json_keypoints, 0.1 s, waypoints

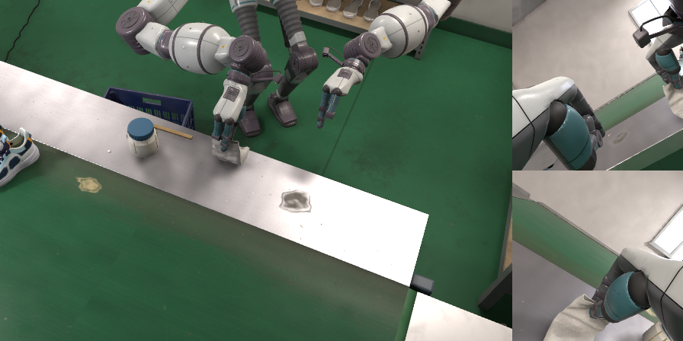R 804 -496 889, 24 -25 -94, 65 -68 35, 0, tips 21 47 155, 25 66 155, 9 56 79. L 856 -226 927, 44 -47 -76, -53 55 -65, 0, tips 30 -54 100, 26 -59 153, 8 -54 93. Camera 1678 -797 1997, -55 25 -80, 37 93 4
{"right": {"points": [775.3, -465.7, 1001.1, 797.4, -489.2, 885.1, 810.4, -502.8, 892.0], "thumb": [20.6, 47.2, 155.0], "index": [24.7, 66.1, 155.4], "middle": [8.5, 56.3, 78.8]}, "left": {"points": [802.7, -169.8, 1018.4, 850.7, -220.7, 920.4, 861.3, -231.6, 933.4], "thumb": [29.9, -53.8, 100.1], "index": [26.1, -59.3, 153.5], "middle": [8.4, -54.0, 93.3]}}

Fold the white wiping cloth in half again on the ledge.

{"right": {"points": [769.9, -463.7, 1026.5, 792.6, -487.7, 910.7, 805.9, -501.6, 918.0], "thumb": [22.9, 67.0, 148.5], "index": [27.0, 51.5, 150.1], "middle": [8.6, 56.4, 78.8]}, "left": {"points": [801.7, -170.4, 1018.7, 850.1, -221.4, 920.9, 860.7, -232.3, 933.8], "thumb": [30.2, -54.9, 100.4], "index": [25.9, -59.1, 153.4], "middle": [8.8, -54.4, 93.1]}}
